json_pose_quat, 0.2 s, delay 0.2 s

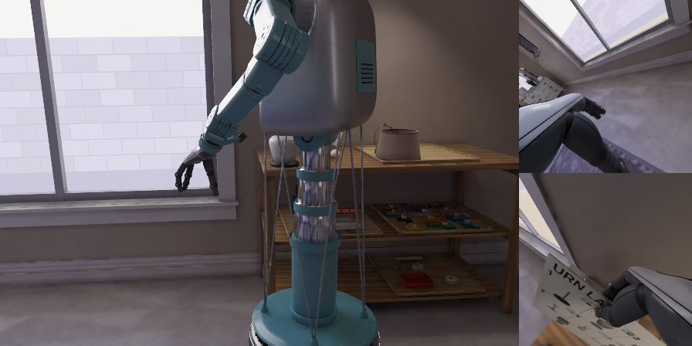R 349 -625 1146, 5 62 -78, 65 -61 -45, 0, tips 14 40 124, 23 51 124, 6 52 125. L 191 375 804, 0 0 -100, -100 0 0, 96, tips 15 12 123, 21 -106 124, 4 -106 125. Base. Camera -538 1222 1097, 52 -83 -22, -85 -52 -2
{"right": {"position": [0.349, -0.625, 1.146], "rotation": [0.301, -0.888, -0.321, -0.135], "gripper": 0.000, "thumb": [0.014, 0.040, 0.124], "index": [0.023, 0.051, 0.124], "middle": [0.006, 0.052, 0.125]}, "left": {"position": [0.191, 0.375, 0.804], "rotation": [0.002, 0.709, -0.706, -0.001], "gripper": 0.096, "thumb": [0.015, 0.012, 0.123], "index": [0.021, -0.106, 0.124], "middle": [0.004, -0.106, 0.125]}, "base": [0.000, 0.000, 0.000]}

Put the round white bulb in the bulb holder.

{"right": {"position": [0.296, -0.650, 1.138], "rotation": [0.303, -0.887, -0.322, -0.134], "thumb": [0.018, 0.074, 0.105], "index": [0.019, 0.035, 0.116], "middle": [0.005, 0.036, 0.114]}}
